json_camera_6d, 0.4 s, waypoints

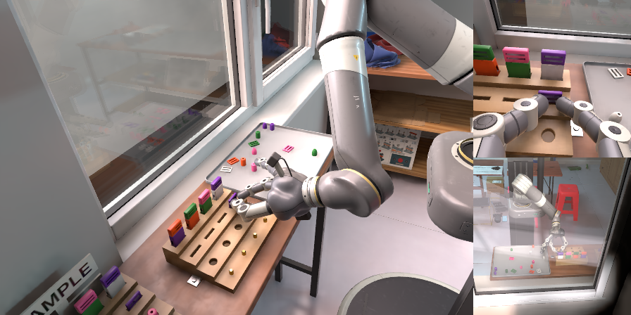R 13 98 735, -75 16 64, 48 -53 70, 8, tips 0 -17 176, 30 114 165, 0 15 178, -30 114 165. Camera 552, -8 -82 -56
{"arm": {"position": [0.013, 0.098, 0.735], "rotation": [-0.452, -0.831, -0.323, 0.479, -0.532, 0.698], "gripper": 0.008, "thumb": [0.000, -0.017, 0.176], "index": [0.030, 0.114, 0.165], "middle": [0.000, 0.015, 0.178], "ring": [-0.030, 0.114, 0.165]}}

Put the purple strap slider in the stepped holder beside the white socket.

{"arm": {"position": [0.013, 0.100, 0.736], "rotation": [-0.452, -0.832, -0.322, 0.479, -0.531, 0.699], "gripper": 0.000, "thumb": [0.000, -0.015, 0.175], "index": [0.030, 0.114, 0.165], "middle": [0.000, 0.012, 0.177], "ring": [-0.030, 0.115, 0.165]}}
